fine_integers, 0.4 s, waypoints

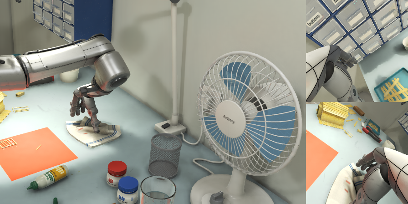R 656 -480 48, 0 3 -100, -4 100 3, 99, tips 9 -7 134, 25 109 136, 6 108 135, -12 109 131. L 647 190 270, 0 0 -100, -100 0 0, 104, tips 9 10 133, 25 -112 135, 7 -113 135, -11 -113 131. Camera 175 -1361 618, 58 68 -44, 79 -61 9
65620,-48037,4781,-575,31377,401,9907,926,-655,13370,2496,10901,13555,649,10843,13533,-1151,10897,13124,64655,18973,27033,22210,-22215,-40,10370,877,991,13309,2491,-11246,13485,651,-11257,13531,-1135,-11321,13130

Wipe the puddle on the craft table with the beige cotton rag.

65268,-47658,2514,-540,31388,396,9893,892,-639,13370,2493,10896,13557,647,10862,13532,-1148,10917,13120,64666,18968,27032,22210,-22215,-19,10370,877,991,13309,2491,-11246,13485,652,-11257,13531,-1135,-11321,13130
